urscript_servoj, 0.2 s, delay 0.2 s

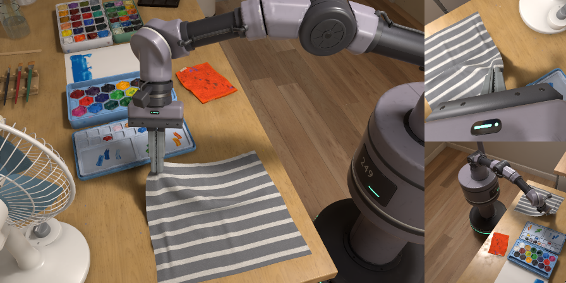R joints 18 66 41 2 87 -126, 683 -88 839, 16 41 -90, 96 -28 4, 2. Torso joints 19. Camera 704 442 1480, -18 -65 -74, -96 27 0
servoj([0.3083, 1.1468, 0.7146, 0.0291, 1.5269, -2.1919])
rq_move(250)
set_torso([0.019])

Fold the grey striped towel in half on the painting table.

servoj([0.0310, 1.0557, 0.6749, -0.4399, 1.5822, -2.0446])
rq_move(251)
